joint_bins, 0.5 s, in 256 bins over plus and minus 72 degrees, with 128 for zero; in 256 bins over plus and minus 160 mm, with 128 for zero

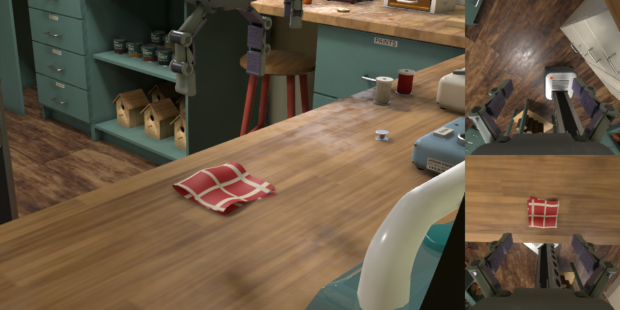R joints -15 57 110 54 -86 62, 375 -396 138, 1 0 -100, -70 -71 0, 106. L joints 21 0 78 0 -100 0, 532 215 98, 0 0 -100, 0 -100 0, 106. Torso joints 906. Camera 363 -1103 343, 3 92 -39, 100 -3 2

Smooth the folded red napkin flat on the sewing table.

done
